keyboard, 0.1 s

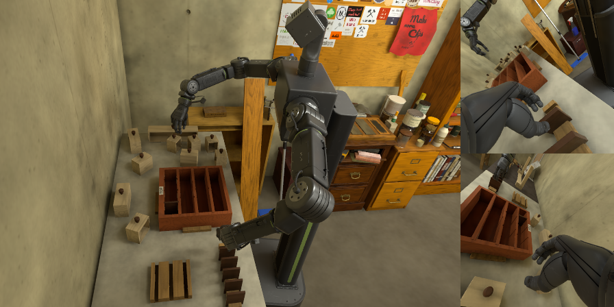R -157 837 1245, 0 100 0, -38 0 -92, 30, tips 13 18 105, 20 61 105, 5 61 105, -8 34 55, -18 33 50. L 79 967 711, 0 100 0, 16 0 -99, 26, tips 13 -20 105, 20 -59 106, 6 -59 105, -8 -34 56, -18 -33 50. Base. Camera 1068, 5 61 79, 100 -9 0

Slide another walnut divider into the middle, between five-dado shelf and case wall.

L> f7 x1 thumb 0 -2 0 index 0 1 0
